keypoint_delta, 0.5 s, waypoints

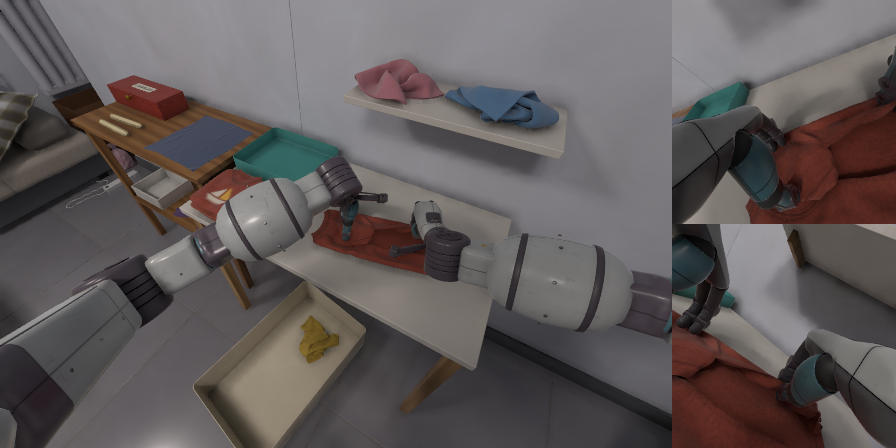R 231 607 527, 7 91 42, 15 -42 89, 0, tips 21 49 154, 30 66 156, 6 62 154. L 33 614 553, -1 99 -11, -7 -11 -99, 73, tips 21 -12 153, 30 -105 154, 6 -105 154. Base. Head 12 48. Camera 1382, 0 74 67, 100 0 0

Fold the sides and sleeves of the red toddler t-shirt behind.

R500500500t505539482i499472487m501489495 L499502487498498472502502533t500513500i500482499m499483500 B500500500 E500500
